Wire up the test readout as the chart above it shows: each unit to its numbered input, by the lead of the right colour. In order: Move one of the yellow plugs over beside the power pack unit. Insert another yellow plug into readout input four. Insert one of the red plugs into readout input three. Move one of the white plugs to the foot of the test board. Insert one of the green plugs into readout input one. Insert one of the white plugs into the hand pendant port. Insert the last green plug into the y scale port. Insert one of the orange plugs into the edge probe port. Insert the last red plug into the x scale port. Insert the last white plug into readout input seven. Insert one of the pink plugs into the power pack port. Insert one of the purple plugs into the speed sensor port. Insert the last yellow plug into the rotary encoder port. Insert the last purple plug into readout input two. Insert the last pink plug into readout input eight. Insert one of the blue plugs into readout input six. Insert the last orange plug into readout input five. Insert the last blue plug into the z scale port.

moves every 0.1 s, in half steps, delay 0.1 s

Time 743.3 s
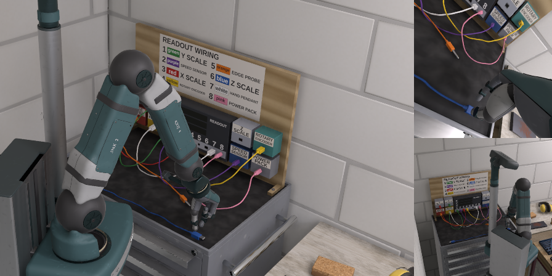C529 R517776618489598485572519567009t515522624i521551624m505540564e470642575

hold
Ri500497498
Ri500496498
Ri500496497
hold
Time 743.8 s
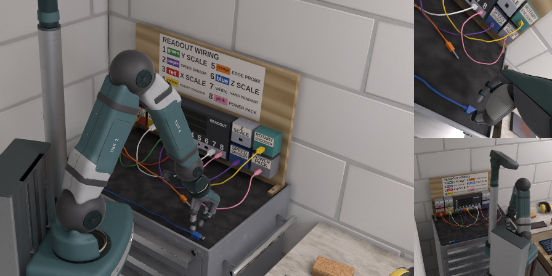C529 R517775618489598485572519567014t515513624i521545620m505540564e470642575

Ri500498498
Ri500498498
hold
hold
Rt500494500
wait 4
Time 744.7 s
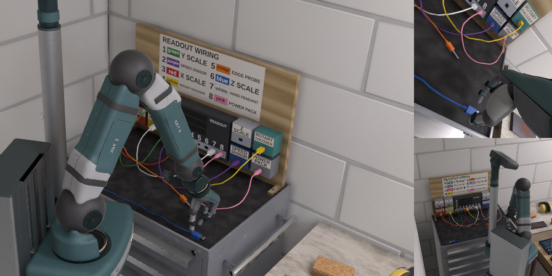C529 R517775618489598485572519567019t515507624i521543618m505540564e470642575

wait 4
R502506498
R502512498
R502514496
R502512496
R502512498
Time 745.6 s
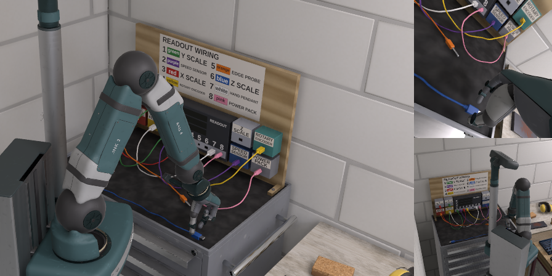C529 R517778617489598484572519567019t515507624i521543618m505540564e472644576

R500510498
R500510498
R500512500
R500512500
R500510500
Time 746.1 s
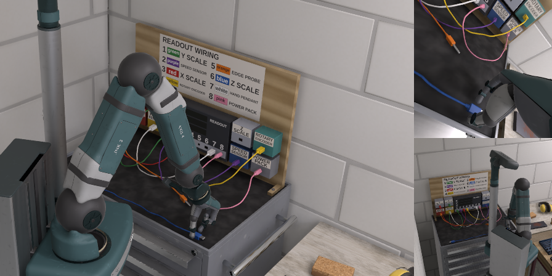C529 R517781617489598484572519567019t515507624i521543618m505540564e474645578

hold
hold
hold
R502500502498496500500
R503500506496492500500
R502500512496488498500
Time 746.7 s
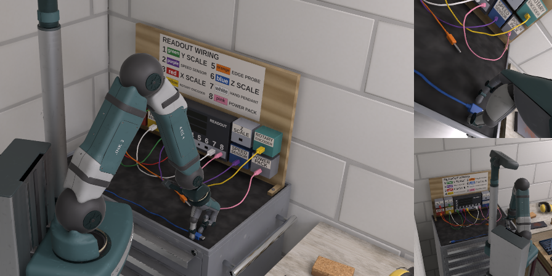C529 R518782617489598483570519568019t515507624i521543618m505540564e475646579

R504498517497486496500
R504498519497484496500
R502500516497482496500
R502500516497484494500
R502500516497484494500
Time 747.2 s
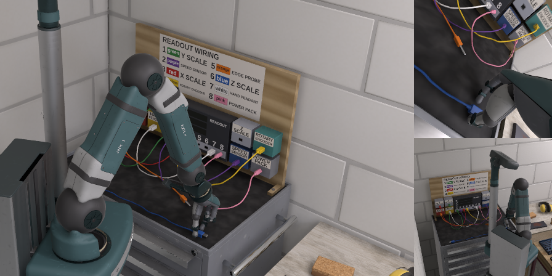C529 R519782621496598479561519577019t515507624i521543618m505540564e475647581

R502500516497484494500
R500500514497484494500
R500500514497484494500
R500500516497484494500
R498500516499484492500
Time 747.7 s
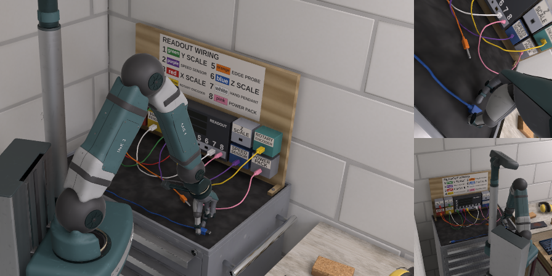C529 R520782625505597476549518585019t515507624i521543618m505540564e475648583

R498498516499484492500
R498498514499484492500
R498500516499484492500
R496500516497484492500
R496498516497484492500
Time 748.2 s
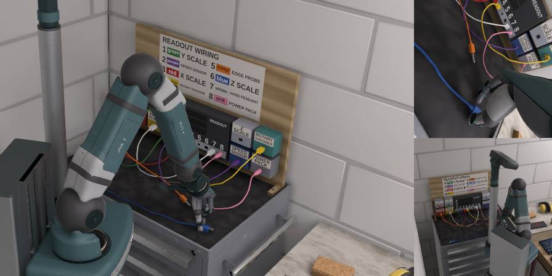C529 R520782630518595476535516592019t515507624i521543618m505540564e475648585

R496498514499484492500
R496500514499486492500
R497500512499488492500
R497500508501490494500
R498500504
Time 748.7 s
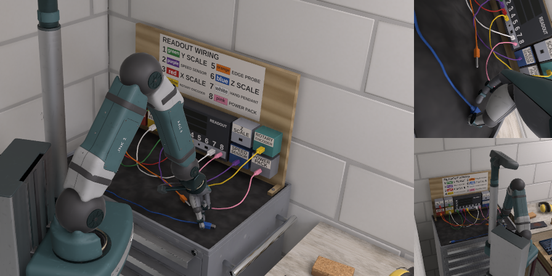C529 R519781633527594478525515596019t515507624i521543618m505540564e474648586

hold
hold
hold
R502500498500500500500
R507500495
R511500493500502498500
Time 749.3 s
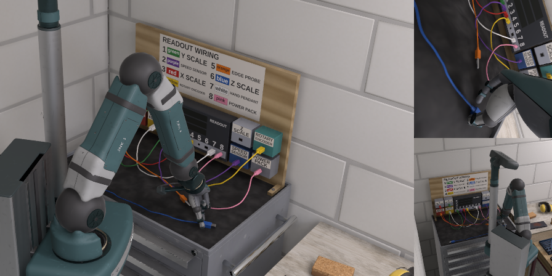C529 R519781633528594478525515596019t515507624i521543618m505540564e474648586

R513500494
R512500498500498496500
R512500503499496496500
R507500507499494496500
R505500511501492494500
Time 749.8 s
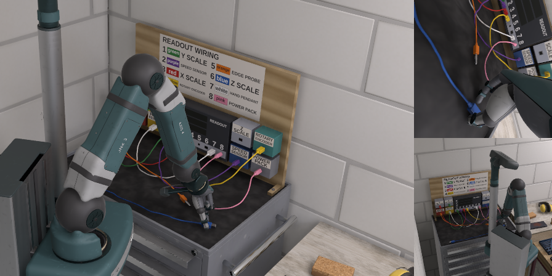C529 R523782633531593479523515596019t515507624i521543618m505540564e475649587

R502500514501490492500
R500500516501490492500
R498500516501488492500
R498500514499488490500
R499500510501490492500
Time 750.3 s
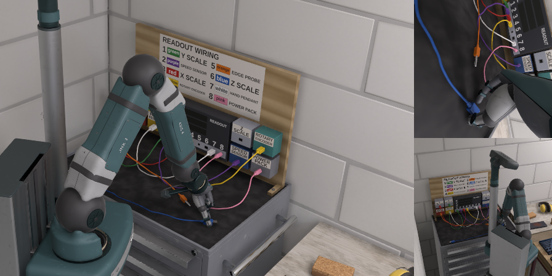C529 R523781637539590482515513598019t515507624i521543618m505540564e475650589

R497498508501492494500
hold
hold
hold
R500500502500498498500
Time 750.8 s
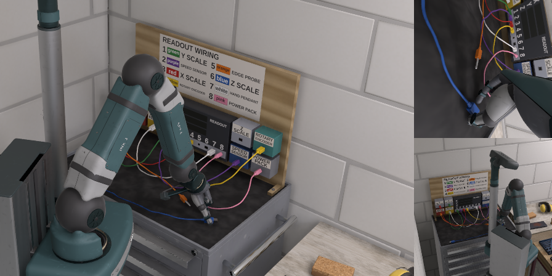C529 R523781639544589484511512599019t515507624i521543618m505540564e475650589

R499500506500496496500
R499500510501492494500
R499500512501490490500
R497500512503490490500
R495500511503490488500
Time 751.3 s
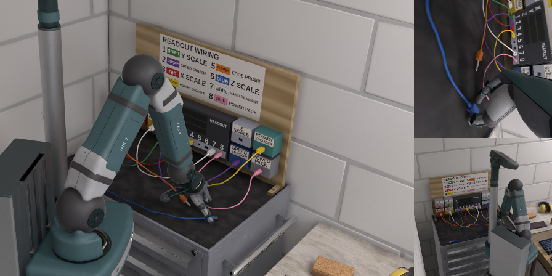C529 R523781642551585489504510599019t515507624i521543618m505540564e475651591

R495500509503488488500
R495500509501488488500
R495500507503490488500
R495500507504490486500
R495500505504490486500
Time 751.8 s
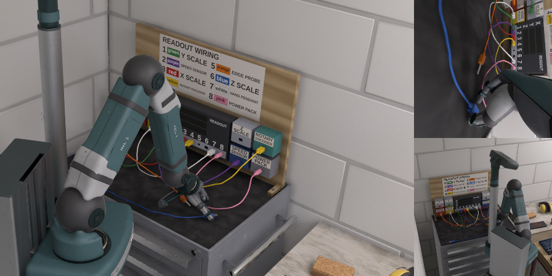C529 R522781644562579497495507600019t515507624i521543618m505540564e475652593

R495500505504492486500
R496500503503494488500
R496502501503496492500
R498500500
hold
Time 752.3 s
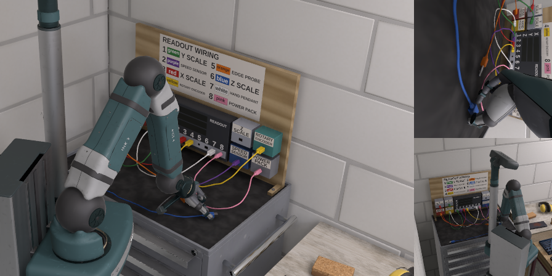C529 R522781645567574502491505599019t515507624i521543618m505540564e476653595

hold
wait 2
R498500500500502502500
R498500498501504506500
R498498498501506508500
R498498498501506508500
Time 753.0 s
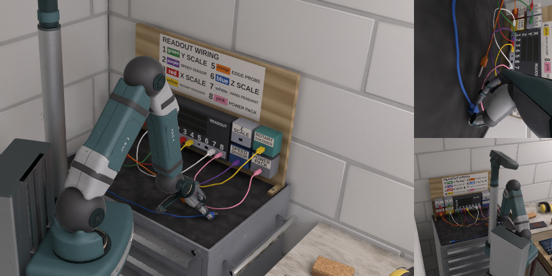C529 R521781645565576501493505600019t515507624i521543618m505540564e475653594

R498500498499506508500
R498500498499504506500
R498498500500504504500
R500498500
hold
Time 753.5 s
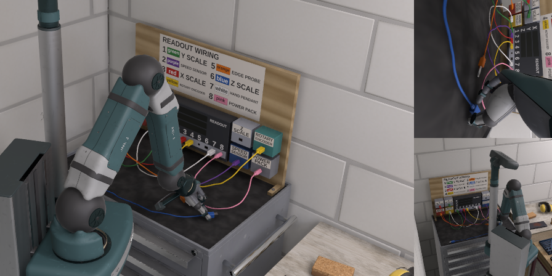C529 R521781644560580498497504600019t515507624i521543618m505540564e475652593

R500500500500500500500
hold
hold
R502500500
R506500501
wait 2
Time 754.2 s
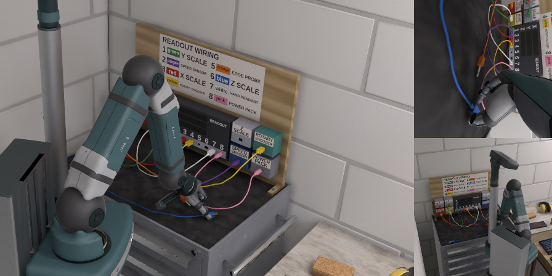C529 R521781644560580498497504600019t515507624i521543618m505540564e475652593

hold
Rt499515500
Rt498514501
Rt499513500
Rt500513500i499500500
Rt501514499i499498500
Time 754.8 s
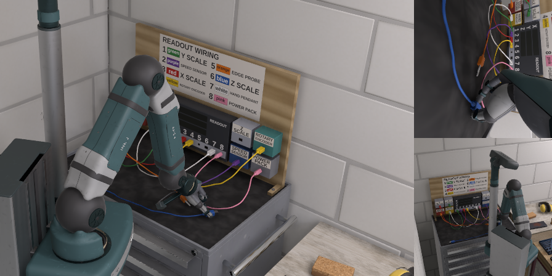C529 R521781644560580498497504600008t513520625i521545618m505540564e475652593

Rt502515499i499497499
Rt504517498i500494498
Rt506520496i500492496
Rt507521495i500490494
hold
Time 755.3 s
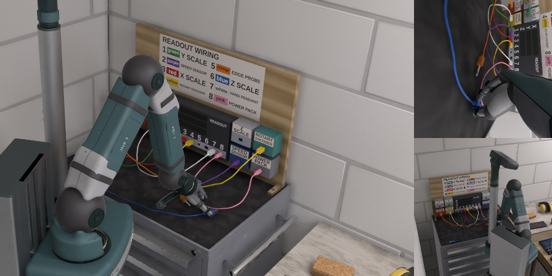C529 R521780644560580498497504600004t512524626i521547620m505540564e475652593

hold
Rt505515497i501492496
Rt505520495i502490494
R500492500t506521495
R498482498t507522494
